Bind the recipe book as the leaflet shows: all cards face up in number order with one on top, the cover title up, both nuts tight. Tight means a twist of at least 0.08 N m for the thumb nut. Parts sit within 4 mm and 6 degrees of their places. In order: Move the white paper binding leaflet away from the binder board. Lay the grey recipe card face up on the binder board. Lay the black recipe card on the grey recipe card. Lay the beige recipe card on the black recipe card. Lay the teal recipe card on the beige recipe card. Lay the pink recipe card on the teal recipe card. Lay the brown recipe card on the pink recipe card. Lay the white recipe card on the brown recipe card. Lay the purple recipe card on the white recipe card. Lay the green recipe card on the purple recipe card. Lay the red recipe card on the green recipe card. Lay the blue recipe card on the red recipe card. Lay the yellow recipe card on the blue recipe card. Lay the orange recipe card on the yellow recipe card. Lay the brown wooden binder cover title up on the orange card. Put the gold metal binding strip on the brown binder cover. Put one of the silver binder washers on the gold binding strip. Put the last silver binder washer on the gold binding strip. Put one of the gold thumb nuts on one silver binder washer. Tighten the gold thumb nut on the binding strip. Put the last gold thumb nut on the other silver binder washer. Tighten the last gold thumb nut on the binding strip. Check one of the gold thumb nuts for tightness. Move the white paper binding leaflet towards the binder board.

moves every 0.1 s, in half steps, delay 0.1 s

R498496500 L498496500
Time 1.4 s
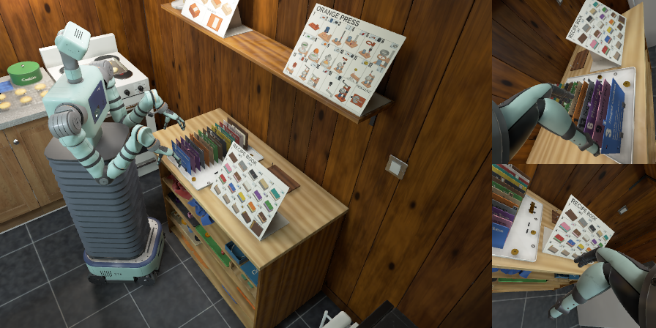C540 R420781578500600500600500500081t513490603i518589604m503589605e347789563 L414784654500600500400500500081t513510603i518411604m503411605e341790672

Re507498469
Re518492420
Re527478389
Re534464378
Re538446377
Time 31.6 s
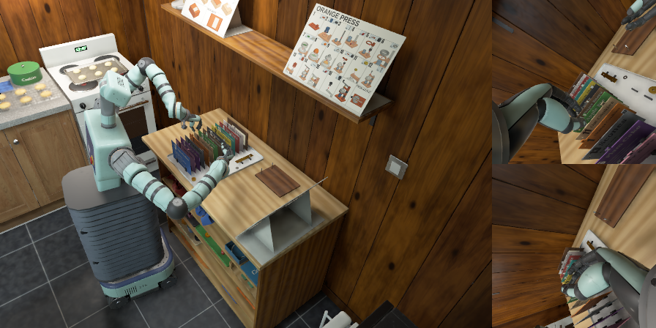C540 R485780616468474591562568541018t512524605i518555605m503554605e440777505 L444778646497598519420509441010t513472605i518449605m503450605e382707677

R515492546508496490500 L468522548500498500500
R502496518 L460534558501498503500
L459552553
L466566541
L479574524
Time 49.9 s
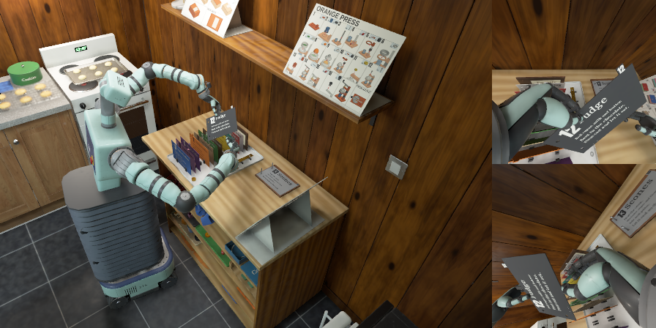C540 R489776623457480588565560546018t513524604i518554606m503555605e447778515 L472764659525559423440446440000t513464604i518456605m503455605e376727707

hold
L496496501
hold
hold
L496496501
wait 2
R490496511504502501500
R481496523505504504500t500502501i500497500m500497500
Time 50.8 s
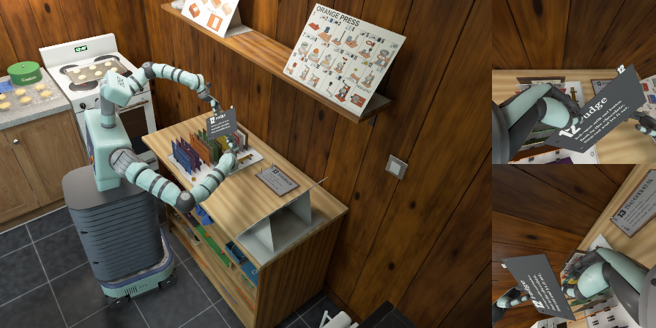C540 R489776623457480588565560546018t513524604i518554606m503555605e447778515 L471764659524559423440446440000t513464604i518456605m503455605e376727707

R476494532507506505500t500503499i500496499m500498499
R476490538505506504500t501512496i500490497m500495498 L496496501
R480490531t500503499i500497499m500499499
R486492521t500508498i500495498m500497499
Rt499495502i500502501m500500501
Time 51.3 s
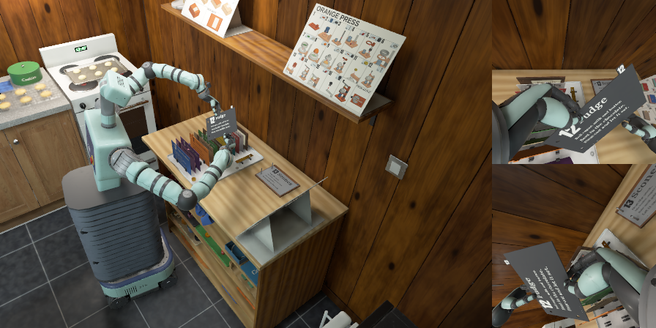C540 R485775631461475589565561546005t514531602i518547604m503551604e448778518 L471764659524559423440446440000t513464604i518456605m503455605e376727707

Rt499499502i500499501m500497501
Rt499499502
Rt500502501i500498501m500496501
Rt500505500i500496500m500495500
Rt500505500i500496500m500495500
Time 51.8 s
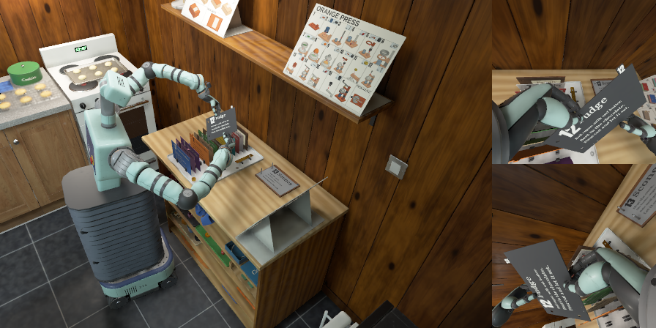C540 R484775632461475589565561546004t513531605i518547605m503548606e448778518 L471764659524559423440446440000t513464604i518456605m503455605e376727707

Rt500505500i500495500m500495500 Lt505474486
Rt501507497i500495498m500498499
Rt502518491i499489494m501495496
Rt504527485i498483490m501492494
Rt504527485
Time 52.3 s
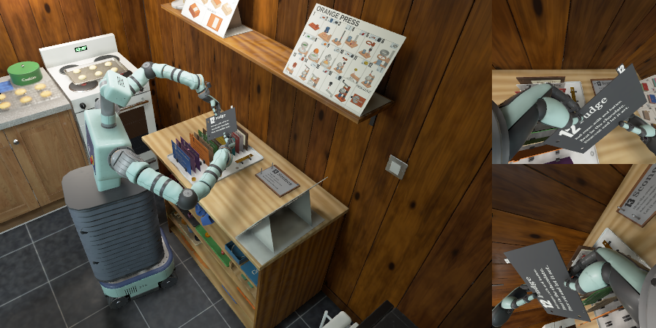C540 R484775632461475589565561546000t513534604i518544605m503544605e448778518 L471764659524559423440446440000t513464604i518456605m503455605e376727707

Ri498482491m500491496 Lt504480491i498515493m501507497
Rt503525487 Lt501493498i499505498m500502499
Lt500501500i500499500m500499500
Rm502491495 Lt500501500i500499500
Lt500501500i500498500m500498500
Lt500502500i500498500m500497500
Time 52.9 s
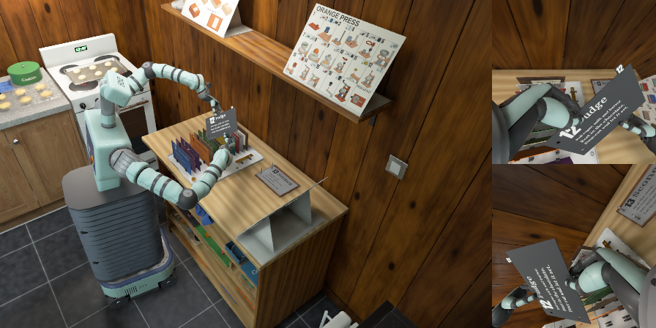C540 R484775632461475589565561546000t513535604i517544605m502544605e448778518 L471764659524559423440446440000t513467604i518454605m503454605e376727707

Lt500504500i500496500m500495500
Lt500505500i500496500m500496500
hold
hold
hold
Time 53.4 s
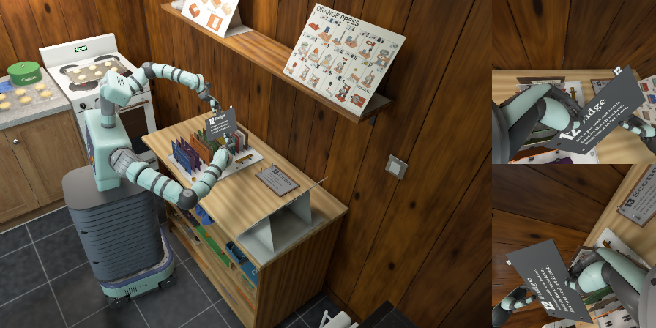C540 R484775632461475589565561546000t513535604i517544605m504544605e448778518 L471764659524559423440446440009t513471604i518450605m503449605e376727707

R499498496 L495492507
R507502488500502500500 L491488514
R519510477498508506500 L486486521504502499500
R533518467496514511500 L483486524511504500500
R551528459492520516500 L478494520523506502500
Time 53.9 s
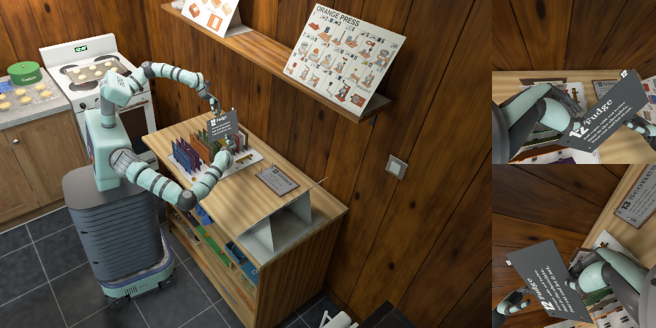C540 R487777629464475590565562544000t513535604i517544605m504544605e448778517 L470763662524560424440447440010t513472604i518449605m503449605e375727708

R568536454487528523500 L474506514535510504500
R582542451485534529500 L470520506545514506500
R588546451485540531500 L469532497553516506500
R589546454484542532500 L468538495559518508500
R591544454482542532500 L467540492559518508500
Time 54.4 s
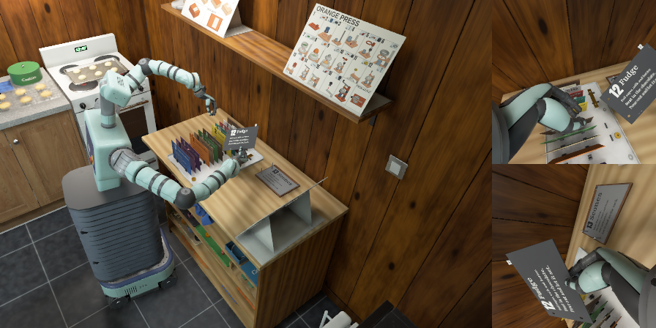C540 R508788617495481598557580519000t513535604i517544605m504544605e448771514 L463768665514584447435468431010t513472604i518449605m503449605e373721705

R594544453481542534500 L465540492559518507500
R591544454481542534500 L467542492557518508500
R585544460483540530500 L471548492550516508500
R579546469483536528500e528492574 L475556493543514505500
R562550486487530523500 L481566495531510503500
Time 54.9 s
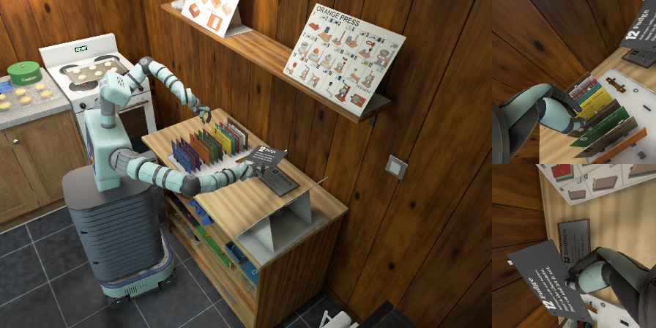C540 R535803604535500594531594488000t513535604i517544605m504544605e453762524 L455781665503600496424500435010t513472604i518449605m503449605e378715696

R544552503490522516500 L485572499520506503500
R524550517492514510500 L490570498510502502500
R508544524 L494560500
R501532522 L496544501500500500500
R495520515500502500500 L496526499
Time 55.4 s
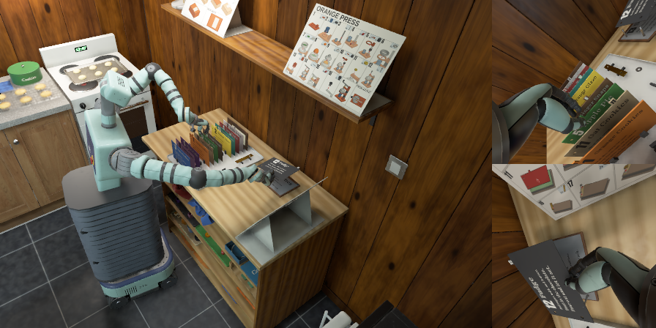C540 R547818605549513586514596477000t513535604i517544605m504544605e457768541 L452800665501599514421509439010t513472604i518449605m503449605e386721691

R493506508 L496512499
R495498502
hold
hold
hold
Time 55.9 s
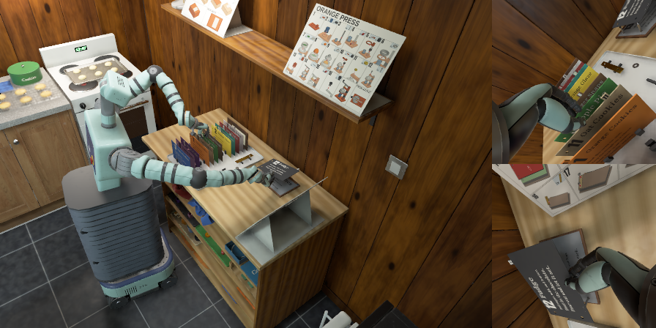C540 R547821606550513586514596477000t513535604i517544605m504544605e457770543 L452804664501599513421509440010t513472604i518449605m503449605e387724690

hold
hold
L499498502
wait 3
R496498501501500503500 L496506501
R496502501502502507500 L495516502
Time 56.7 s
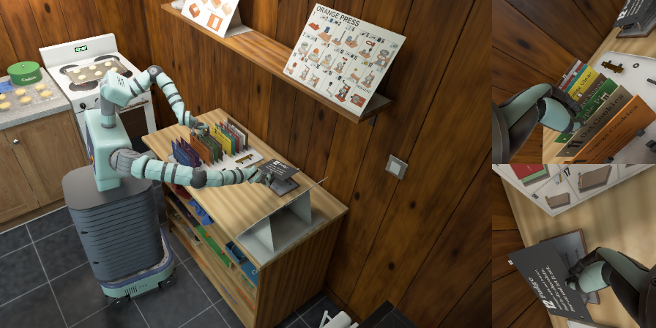C540 R547821607550513586514596477000t513535604i517544605m504544605e457770543 L452804665501599513421509439010t513472604i518449605m503449605e388724691

R494506500504504512500 L497526503
R494508500506504513500 L499532502
R494510500504502512500 L497526501
R494512500503502510500 L497516501
R494512500 L496506501
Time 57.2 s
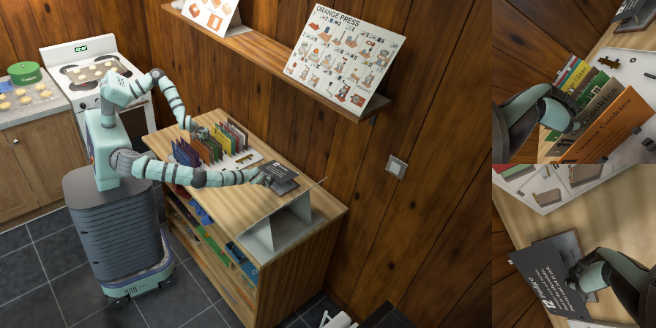C540 R547824606550516585503598480000t513535604i517544605m504544605e457773547 L452812665501599513421509439010t513472604i518449605m503449605e390728690

R496510501 L496500501
R496508501
R494506500t504525487i498481490m500492496
hold
hold
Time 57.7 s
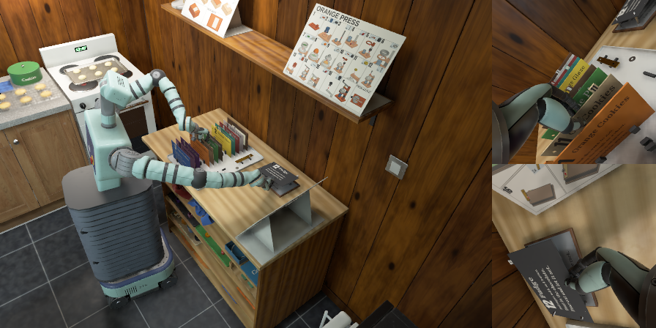C540 R547828606550516585501598481000t513535604i518544605m503544605e457776549 L452813665501599513421509439010t513472604i518449605m503449605e390729691

hold
hold
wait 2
R496504501
R496516501503500499500
R493520502
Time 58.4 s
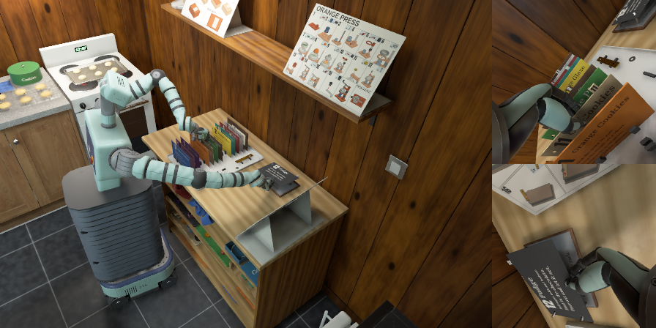C540 R547829606550516585501598481000t513535604i518543605m502544605e457777550 L452813665501599513421509439010t513472604i518449605m503449605e390729691

R492520499503500499500t503519491i498486493m501494497 Lt500497500i500503500m500502500
R494510500t501507498i499495498m501498499 Lt500495500i500505500m500504500
R494500500t500499500i500501500m500501500 Li500505500m500504500
Rt500499500i500501500m500502500 Lt500495500i500506500m500505500
Rt500499500i500502500m499502500 Lt500495500i500505500m500505500
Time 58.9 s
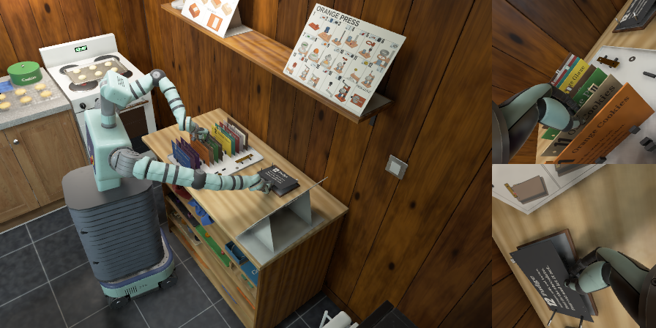C540 R547834606550514585502599483000t513533604i518544605m502544605e456781553 L452813665501599513421509439004t513468605i518453606m503452605e390729690

Rt500498500i500502500m500503500 Lm500505500
Rt500497500i500503500m500503500 Lt500495498i499505498m500501499
Rt500497499i500503499m500503500 Lt501483492i498512494m500504497
Rt500499500 Lt503473486i498518491m501507495
Ri501500500 Lt504472484i498519490m501508495
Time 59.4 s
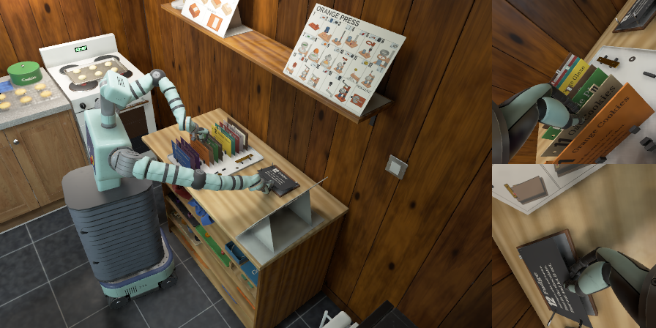C540 R547834606550514585502599483005t513530604i518548605m502548605e456781553 L452813665501599513421509439000t513466605i518456606m503455605e390729691

R492494497 Lt504473485i499520490
R487494489i500499500 L498490499m500508496
R482494479 L498480499t504474486
R480490478 L496462501
R483482483t500498500i500503500m500503500 L496442501
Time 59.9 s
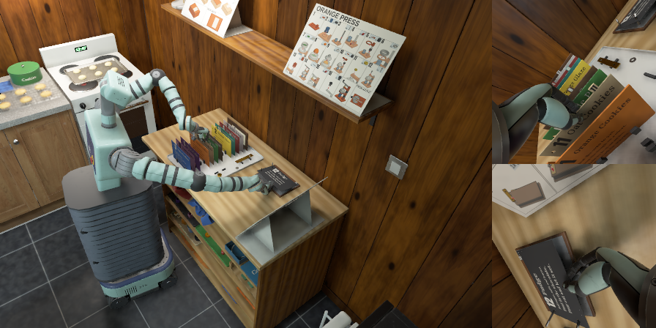C540 R546834604551514585502599483006t513530604i519549605m502549605e456780547 L452811665501599513421509440000t513464604i517456606m504455605e390728690

R483462483t500495500i500506500m501505500 L497418501502500501500e476452496
R479444482500498500500t500494500m501505500 L497400501
R471422487502492494500 L496386501500500500500
R460410498505486487500i499501500 L498380499498500499500
R446408514508476477500 L504390499492498499500
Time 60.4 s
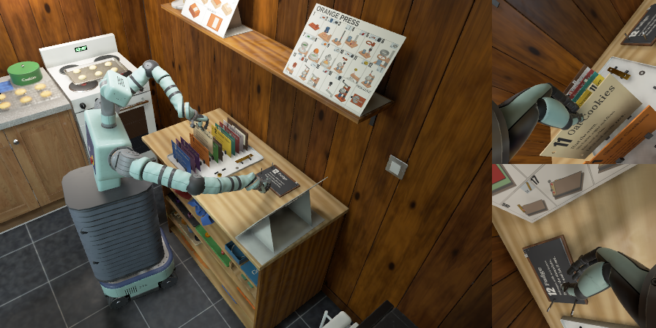C540 R541823599549513586504599483016t513525604i518554605m503554605e455770533 L452788665501599514421509440000t513464604i517456606m504455605e382715690

R432414529511466470500m501500500 L511406500485494501500
R422422538514458462500 L522430499475492499500
R416428544515454459500 L531454496465490498500
R412428549516452457500 L536470494456486497500
R412428549516450455500 L541480493450484497500
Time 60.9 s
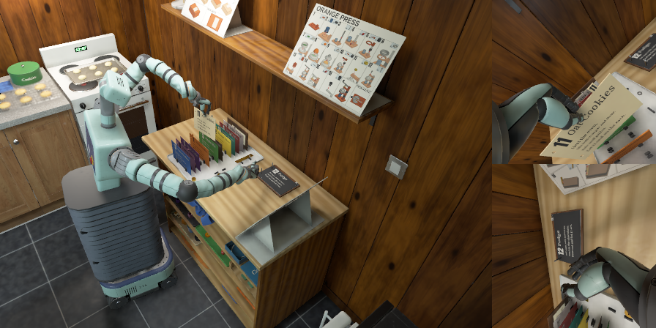C540 R522801607521493598535594499018t513524604i518554605m504554605e449765516 L457766663501600495424497435000t513464604i517456606m504455605e376710692

R412428549516450455500 L540484495450484497500
R412428549518452456500 L540486495451484495500
R420434544517458459500 L541488493449484494500
R433446538514464467500 L541488493448484496500
R452460527511472476500 L537490492455486496500
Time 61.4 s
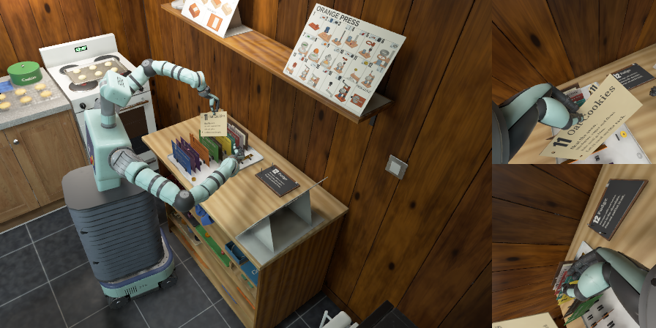C540 R497782619473481594563571533018t513524604i518554605m504554605e446775513 L470762660508586450434467432000t513464604i517456606m504455605e381719696

R470472517508482484500 L531492492463488497500
R484484509 L519492494471492498500
L510494497482494498500
L503496499492496497500
hold
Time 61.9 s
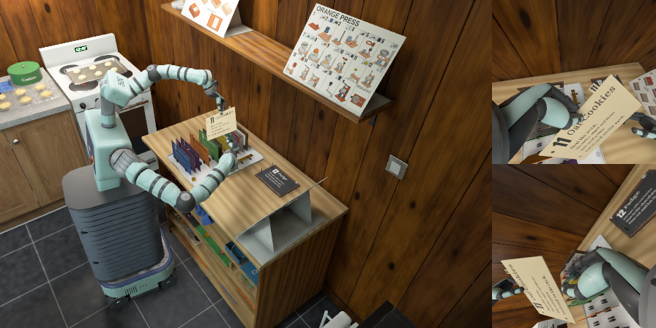C540 R490776623458480588565561545018t513524604i518554605m504554605e447779516 L478759657515566427440447440000t513464604i517456606m504455605e385726697

L496498501498500499500
hold
hold
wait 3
Lt503475486m500509495
hold
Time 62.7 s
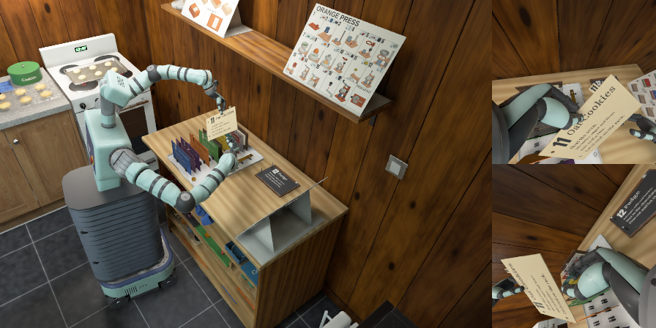C540 R490776623457480588565561545018t513524604i518554605m504554605e447779516 L478759657516565426440447440000t513464604i517456606m504455605e385727697

hold
R488492509
R480488520497504501500t500502500i500499500m500498500
R475486529t500503500m500499500
R473484535499504502500t501512497i500494498m500497499
